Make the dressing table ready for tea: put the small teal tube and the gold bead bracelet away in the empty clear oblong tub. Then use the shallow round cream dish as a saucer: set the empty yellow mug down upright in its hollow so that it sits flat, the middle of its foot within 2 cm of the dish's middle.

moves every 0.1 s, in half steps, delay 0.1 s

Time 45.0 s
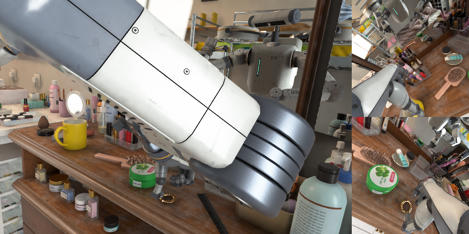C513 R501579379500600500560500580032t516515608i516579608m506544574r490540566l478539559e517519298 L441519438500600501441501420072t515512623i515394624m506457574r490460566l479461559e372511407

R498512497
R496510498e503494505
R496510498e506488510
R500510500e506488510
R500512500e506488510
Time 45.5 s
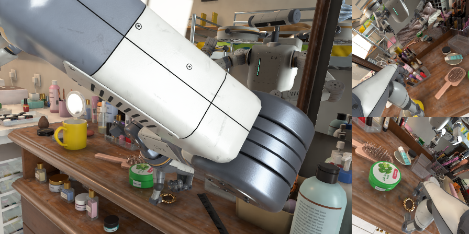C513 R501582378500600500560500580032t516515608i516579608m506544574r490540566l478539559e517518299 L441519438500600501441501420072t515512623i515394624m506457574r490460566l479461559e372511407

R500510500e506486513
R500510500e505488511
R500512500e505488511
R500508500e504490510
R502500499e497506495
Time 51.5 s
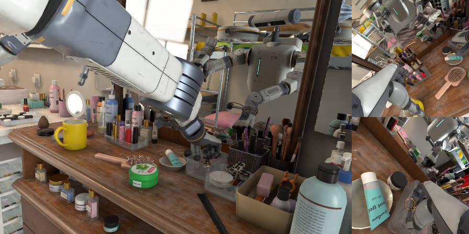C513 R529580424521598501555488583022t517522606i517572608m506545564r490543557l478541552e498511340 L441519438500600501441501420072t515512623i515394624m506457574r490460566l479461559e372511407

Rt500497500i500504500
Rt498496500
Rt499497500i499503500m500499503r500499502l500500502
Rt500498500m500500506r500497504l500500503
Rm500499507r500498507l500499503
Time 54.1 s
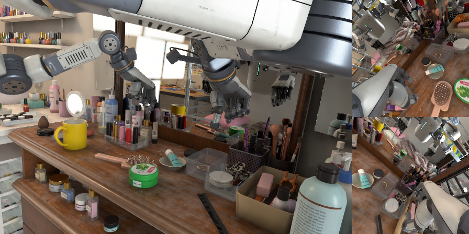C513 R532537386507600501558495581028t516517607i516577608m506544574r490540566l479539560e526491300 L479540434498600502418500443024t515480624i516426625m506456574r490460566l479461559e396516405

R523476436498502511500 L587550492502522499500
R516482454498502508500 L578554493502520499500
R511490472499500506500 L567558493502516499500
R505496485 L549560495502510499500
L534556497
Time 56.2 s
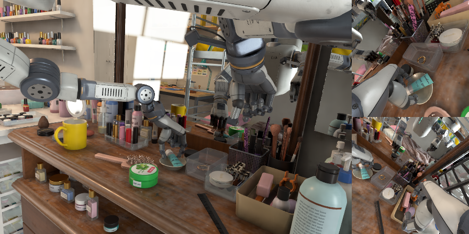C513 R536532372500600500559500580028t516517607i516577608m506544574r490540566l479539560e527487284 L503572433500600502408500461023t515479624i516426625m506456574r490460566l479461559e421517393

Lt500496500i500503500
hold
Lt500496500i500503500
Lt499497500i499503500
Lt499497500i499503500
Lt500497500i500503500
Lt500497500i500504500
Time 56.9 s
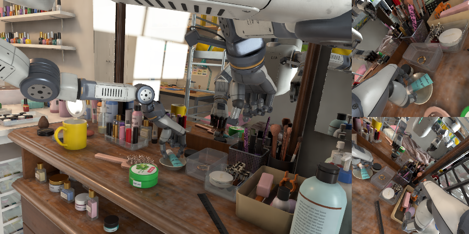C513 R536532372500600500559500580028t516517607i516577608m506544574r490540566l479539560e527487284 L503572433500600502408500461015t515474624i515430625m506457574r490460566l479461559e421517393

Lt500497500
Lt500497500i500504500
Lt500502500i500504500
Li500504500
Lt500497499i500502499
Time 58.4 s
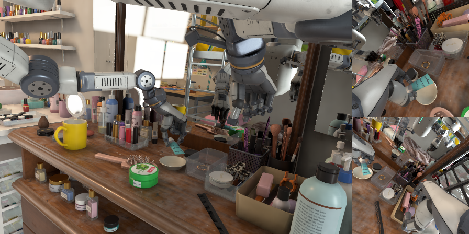C513 R536532372500600500559500580028t516517607i516577608m506544574r490540566l479539560e527487284 L503560432500600502408501461009t515470624i516436625m506456567r490460559l479460554e419515396

L524474485519520500500
L525486484523524499500m500499498r499499499l500499498
L527494483525524498500
L529496482525524498500m500499499r500499499l500499499
L530498481525524498500
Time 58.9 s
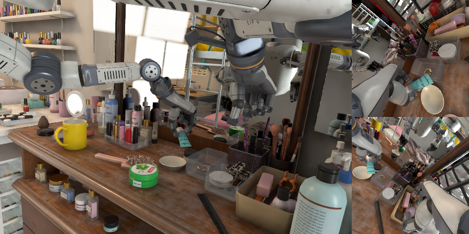C513 R536532372500600500559500580028t516517607i516577608m506544574r490540566l479539560e527487284 L510553429502598521403507479009t515470624i516436625m506455564r490459557l478459551e421513396

L530498481525524498500e507498496
L530498481525524498500r499499499e505496497
L529496482525524498500
L524498485525524498500
L520502487524522497500
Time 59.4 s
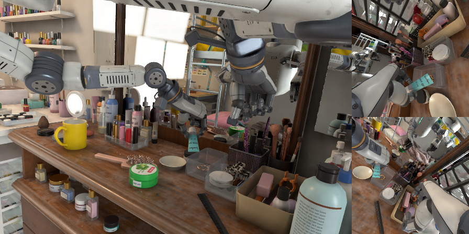C513 R536532372500600500559500580028t516517607i516577608m506544574r490540566l479539560e527487284 L518552425511590542401510503009t515470624i516436625m506455563r490458556l478458551e424513394

L524506485518516498500
L528508484510510501500
L526508488504504500500e524484489
L520510490e517486494
L511506495
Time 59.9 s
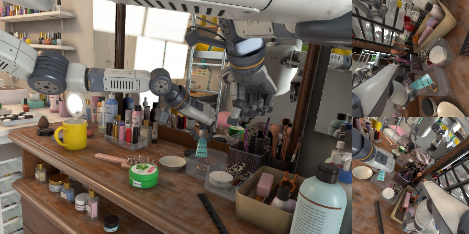C513 R537532372500600500559500580028t516517607i516577608m506544574r490540566l479539560e527487284 L525553422518583553402510518009t515470624i516436625m506455563r489458556l478458551e427512391

L503502498
hold
hold
hold
hold
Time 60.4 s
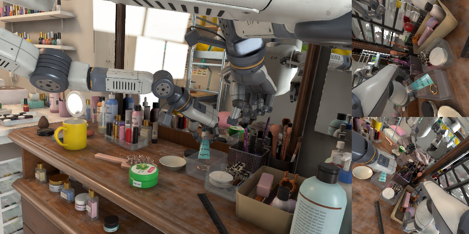C513 R536532372500600500559500580028t516517607i516577608m506544574r490540566l479539560e527487284 L527554421518583553402510517009t515470624i516436625m506455563r489458556l478458551e429511391

L507512503500502500500
L512526504501502502500e521484489
L509540504e520484487
L503548501e515496486
L500548500e514502481
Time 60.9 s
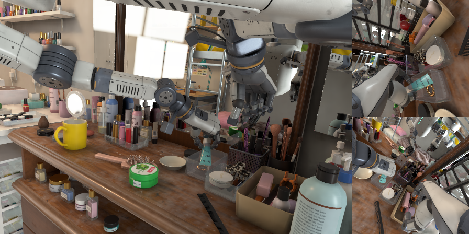C513 R537532372500600500559500580028t516517607i516577608m506544574r490540566l479539560e527487284 L528560422518583553402509518009t515470624i516436625m506455563r489458556l478458551e432509389

L500540500e515504479
L500530500e510504479
L498520501t500494499i500506499r500499500e507504486
L500510500t500498500i500502500r500499500e504502491
L500502500502500499500t500501500i500499500r500501500e502500499
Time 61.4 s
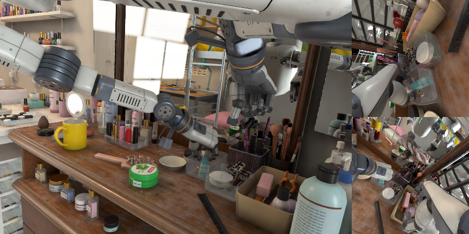C513 R536532372500600500559500580028t516517607i516577608m506544574r490540566l479539560e527487284 L528569422518583553402509518010t515470624i515436625m506455563r490457556l478458551e435510384

Lt500503500i500497500r500501500e498500501
Lt500504500i500497500
hold
Li500498500m500499503r500502502l500500502
Lt500502500i500498500m500501507r500503503l500500503
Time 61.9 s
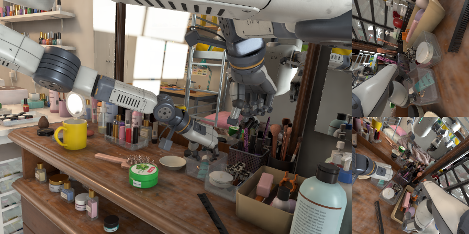C513 R536532372500600500559500580028t516517607i516577608m506544574r490540566l479539560e527487284 L529569422518583553402510519015t515474624i515433625m506455563r490458556l478458551e435510384

Lm500500502r500502503
Lm500500502
Lm500500502r500499501l500501501
Lm500500502r500499501
Lt501501500m500501501r500499501
Lr500499501l501500501
Lr500499501
L500498500t500501500l501501501
L500480500r500500501
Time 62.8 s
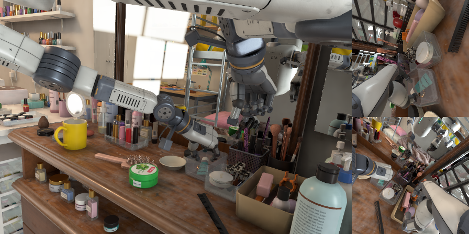C513 R536532372500600500559500580028t516517607i516577608m506544574r490540566l479539560e527487284 L528569422518583553402509519017t515476624i515431626m506456569r490459561l478459555e435510384

L497458502t500504500i500497500m500500502r500500501l500501501
L479440508496500500500i500496500r500500502l500501502e459476562
L456430514492498503500t500505500i500494500m500501503r500500502l500501502e440468576
L430436521489496505500t500506500i500493500m500500502r500500502l501501502e424474577
L415450526488496503500m500500503r500500502l501500502e413482568
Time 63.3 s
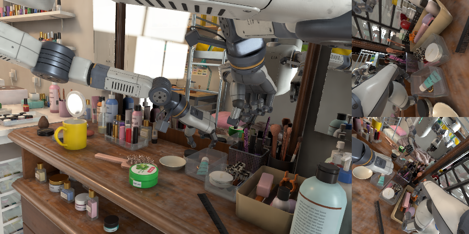C513 R537532372500600500559500580028t516517607i516577608m506544574r490540566l479539560e527487284 L524557423517584552402509518023t515480624i515426626m506457571r490459563l478461557e427506396

L404464533485494502500t500508500i500493500r500500502
L402476532482494505500t500505500i500496500
L399486531480494506500t500507500i500493500
L397492532482494505500i500496500
L396496533482494505500t500507500i500493500
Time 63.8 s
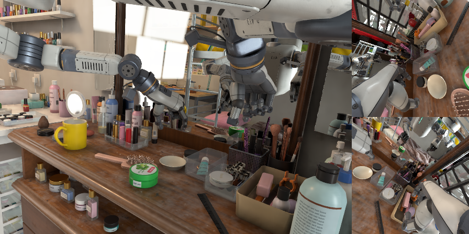C513 R537532372500600500559500580028t516517607i516577608m506544574r490540566l479539560e527487284 L499547431513591540401509512037t515489624i515417626m506457574r490460566l479461559e402502410

L398494534482494505500
L398494534483494504500t500506500i500494500
L399494531484494505500t500505500i500495500
L397494532483494506500t500506500i500495500e424480496
L397494535482494505500t500506500i500495500e429478493
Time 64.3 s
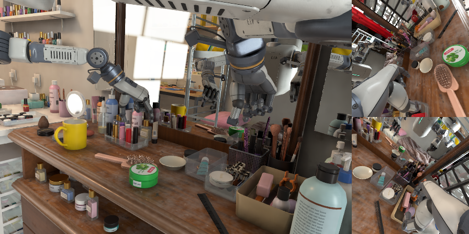C513 R536532372500600500559500580028t516517607i516577608m506544574r490540566l479539560e527487284 L470546439508596527400506505051t515498624i515408626m506457574r490460566l479461559e378500412

L398494534483494504500t500506500i500495500
L398496534483494504500t500505500i500495500
L398494534483494504500t500505500i500496499
L400494533484494505500t500505500i500495499
L400496533483494506500t500505499i500495499
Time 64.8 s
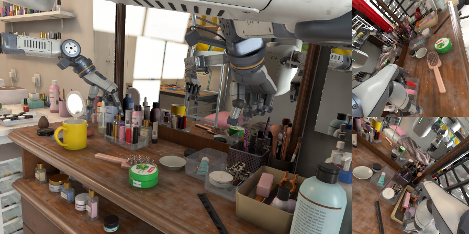C513 R536532372500600500559500580028t516517607i516577608m506544574r490540566l479539560e527487284 L442544448504599512400504499064t515507624i515400625m506457574r490460566l479461559e360495409

L404498533482494505500i500496499
L416508528488496503500
L432518520
L454522513498498501500
L474518507
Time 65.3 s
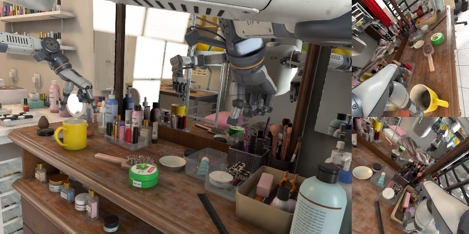C513 R536532372500600500559500580028t516517607i516577608m506544574r490540566l479539560e527487284 L418546455500600500400500495072t515512623i515395624m506457574r490460566l479461559e352494405

L489510505
L497504502
hold
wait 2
Li501500500m500500504
Li504500500m499495522
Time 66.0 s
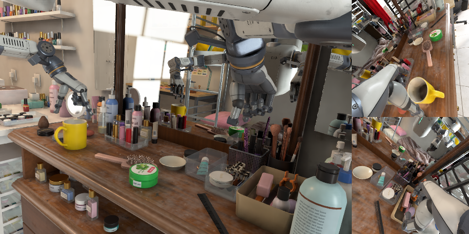C513 R536532372500600500559500580028t516517607i516577608m506544574r490540566l479539560e527487284 L415548456500600500400500494072t515512623i515394624m506457574r490460566l479461559e351494405

Li507499500m498472543
Li507499500m498448543
Lm501445526
Lm502467506
Lm502484500
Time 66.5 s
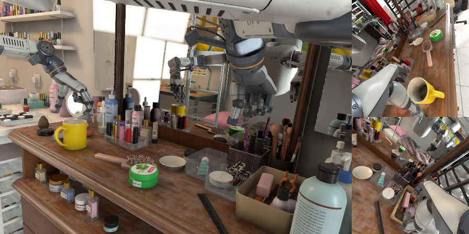C513 R536532372500600500559500580028t516517607i516577608m506544574r490540566l479539560e527487284 L415548456500600500400500494095t515512623i523394624m504409625r490460566l479461559e351494405

hold
L500502500
L501516502
L505532504t500497501i500504501m500504500
L504544502501502502500t500493502i500507502m500504501
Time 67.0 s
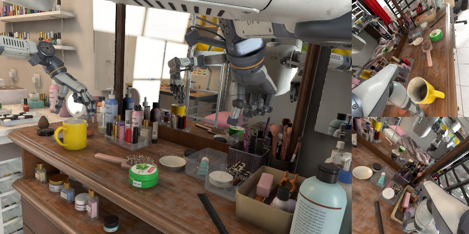C513 R536532372500600500559500580028t516517607i516577608m506544574r490540566l479539560e527487284 L415550456500600500400500494096t515512623i524394624m506394625r490460566l479461559e352495405

L501548502t500496501i500505501m500505500e511512502
L500538500t500497501i500504501m500503500e506504501
L500524500t500489502i500506501m500507500r500500498l500500499e502504499
L500512500t500499500i500499500m500501500r500500501l500500501
Lt500502499r500500501
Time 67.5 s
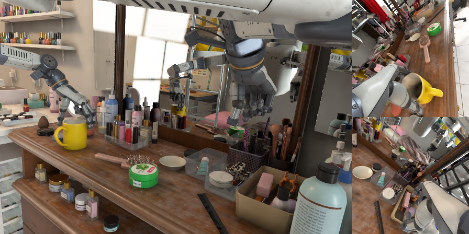C513 R536532372500600500559500580028t516517607i516577608m506544574r490540566l479539560e527487284 L415560456499600500400499495088t515505625i523402626m506401625r490460565l479461559e354498405

Ll500500501
Lt500498500i500503500m500505500
Lt500495500i500504500m500505500
Lm500505500
Lt500497500i500503500m500505500
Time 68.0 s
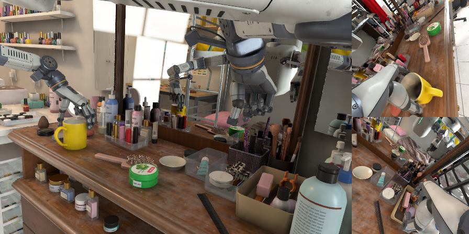C513 R536532372500600500559500580028t516517607i516577608m506544574r490540566l479539560e527487284 L415560456499600500400499495084t515503625i523403626m506405625r490460566l479461560e354498405

Lt500496500i500503500m500505500
Lt500496500i500503500m500505500
Lt500496500i500503500m500505500
Lt500501500i500503500m500499500
Li500503500m500499500
Lt500496500i500501500m500502500
Lt501483500i500506500m500509499r500500498l500500498
Lt501472498i499512500m500514498r500500497l501500497
Lt501470498i499514501m500515498r500500497
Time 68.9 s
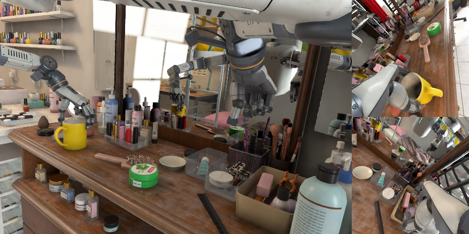C513 R536532372500600500559500580028t516517607i516577608m506544574r490540566l479539560e527487284 L415560456499600500400499495073t515497625i523409626m506410625r490460566l479461560e354498405

L500496500t502469497i499516500m500517498r500500497l501499497
L504480500r500500497
L512462497r500500497l500500498
R500500500 L527438494r500500497l500500498
L543426489
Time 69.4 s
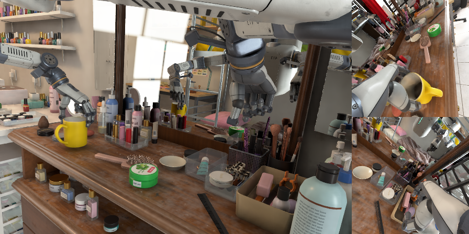C513 R536532372500600500559500580028t516517607i516577608m506544574r490540566l479539560e527487284 L416557456499600500400499495070t515496625i524410626m506411625r490460561l479460555e354497405

L566438481499500498500r500499497l500499498
L585464477
L594484473
L597494474r500499498l500499498
L598498471e557502518
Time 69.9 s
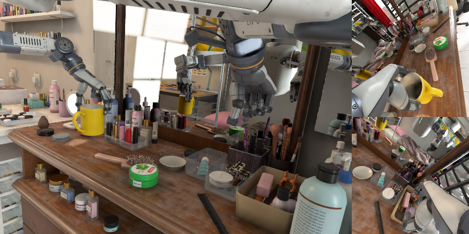C513 R536532372500600500559500580028t516517607i516577608m506544574r490540566l479539560e527487284 L435544451500600500400500495070t515496625i524410626m506411625r490459558l479459553e361495409

L598500471
L599500473r499499499
L599500473
L595498475502498499500
L596498472
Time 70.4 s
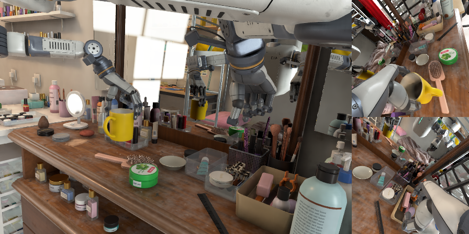C513 R537532372500600500559500580028t516517607i516577608m506544574r490540566l479539560e527487284 L462545443500600499400499495070t515496625i524410626m506411625r490458556l478458551e379497413

L598500471
L597500474e586494490
L594506473501500497500e586492486
L590512473
L578520477
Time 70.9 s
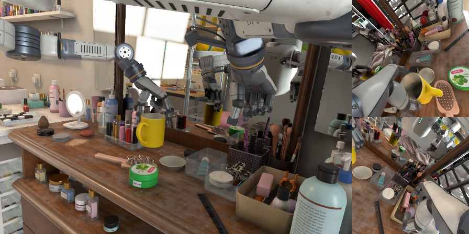C513 R537532372500600500559500580028t516517607i516577608m506544574r490540566l479539560e527487284 L488546436500600500400500494070t515496625i524410626m506411625r490458556l478458551e402496411

L560522483
L540520489
L525514494
L512506497
hold
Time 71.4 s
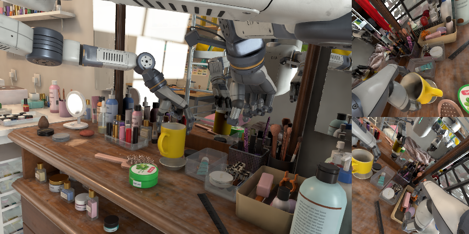C513 R537532372500600500559500580028t516517607i516577608m506544574r490540566l479539560e527487284 L503551431500600500400500494070t515496625i524410626m506411625r490458556l478458551e418498404

hold
hold
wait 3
L499500498
L501504497498500501500
L500508496497500502500
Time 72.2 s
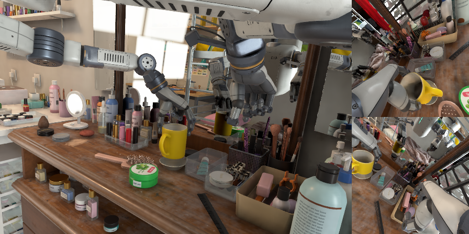C513 R537532372500600500559500580028t516517607i516577608m506544574r490540566l479539560e527487284 L504552431501600500400501494070t515496625i524410626m506411625r490458556l478458551e419498404

L501508494497500502500
L501508494497500502500
L501508494496500500500
L501508494
L501510497
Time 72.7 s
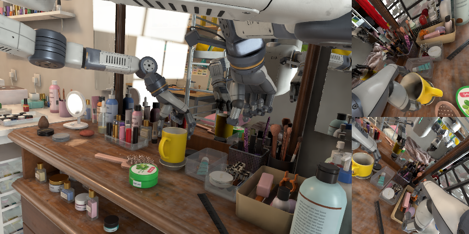C513 R537532372500600500559500580028t516517607i516577608m506544574r490540566l479539560e527487284 L504554430499600496400499494070t515496625i524410626m506411625r490458556l478458551e421499403

L500510500
L500508500
L500508500
L500510500
L500510500
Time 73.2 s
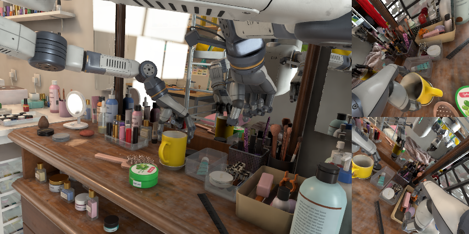C513 R537532372500600500559500580028t516517607i516577608m506544574r490540566l479539560e527487284 L504557430499600496400499494070t515496625i524410626m506411625r490458556l478458551e421501402

L500498500
hold
hold
hold
hold
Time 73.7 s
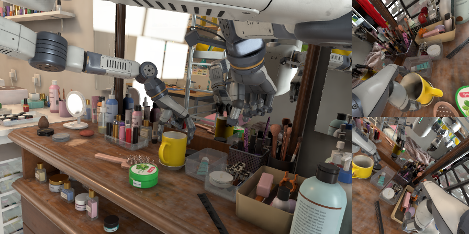C513 R536532372500600500559500580028t516517607i516577608m506544574r490540566l479539560e527487284 L504558430499600496400499494070t515496625i524410626m506411625r490458556l478458551e422501401

hold
L500500500t501475498i498512500m500512498
Lt500490500i499504500m500505500
Lt500501500i500499500m500499500
Lt500503500i500497500m500497500
Lt500504500i500495500m500495500
Lt500511499i500488499m500486499r500502503l500501501
Li500491500m500488500r500502506l501502505
Lt500506500m500493500r500501505l500501504
Lr500500503l500501503
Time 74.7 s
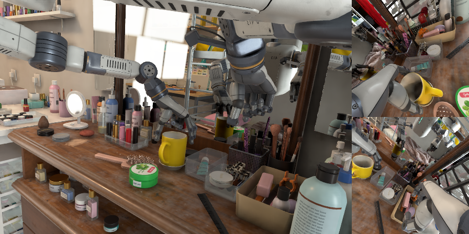C513 R536532372500600500559500580028t516517607i516577608m506544574r490540566l479539560e527487284 L504558430499600496400499494095t515508624i524398625m506398625r490459558l478460553e422501401

Lr500500502l501502503
L500498500t500501500i500499500m500499500r500500502
L500482500r500500502l501501502
L497462499t500503499i500497499m500497500r500500502l500500501
L493438497r500500502l500499501
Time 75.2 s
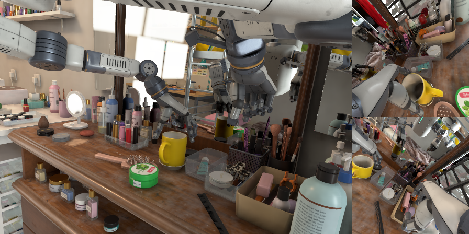C513 R537532372500600500559500580028t516517607i516577608m506544574r490540566l479539560e527487284 L504555430499600496400499494096t515510624i524397625m506396625r490460563l479462558e421500402

L482422495r500500502
L459430484r500500502l500499501
L433448474498500501500
L417460467e401486535
L415464467e403480526
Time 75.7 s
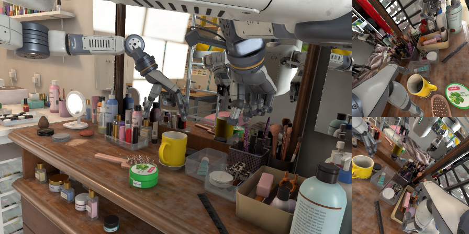C513 R536532372500600500559500580028t516517607i516577608m506544574r490540566l479539560e527487284 L493538425500600497400499494096t515512623i524394624m506394625r490460566l478461559e407494410

L420470468e415486516
L431474473e432488508
L449480480e450490503
L468486487e469496501
L484494494
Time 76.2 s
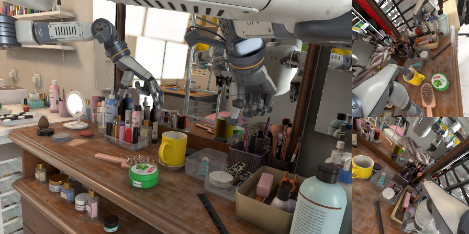C513 R536532372500600500559500580028t516517607i516577608m506544574r490540566l479539560e527487284 L475531418500600497400499493096t515512623i524394624m506394625r490460566l478461559e385491415

L493498497
hold
hold
hold
hold
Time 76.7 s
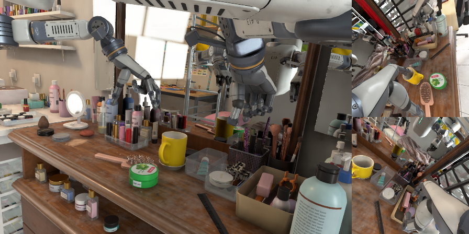C513 R536532372500600500559500580028t516517607i516577608m506544574r490540566l479539560e527487284 L473530418499600496400499494096t515512623i524394624m506394625r490460566l478461559e383491414

hold
hold
hold
hold
hold
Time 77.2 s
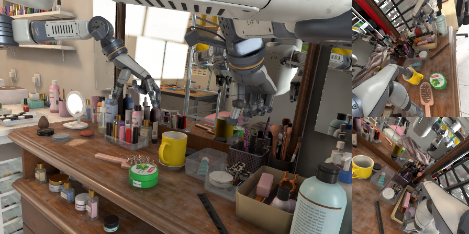C513 R536532372500600500559500580028t516517607i516577608m506544574r490540566l479539560e527487284 L473530418499600496400499494096t515512623i524394624m506394625r490460566l478461559e383491414

done
